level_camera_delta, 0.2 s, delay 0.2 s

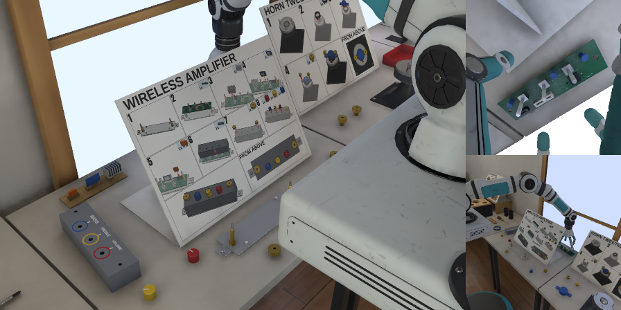R -11 634 1119, 0 100 0, -68 0 73, 114, tips 0 -66 147, 111 -36 131, 38 53 147, -38 53 147, -111 -36 131. Base. Camera 1505, 0 58 81, 100 0 0

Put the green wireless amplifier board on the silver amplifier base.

R500500500500500500544t500477500i475509516m515520500r485520500l526509516 B500500500
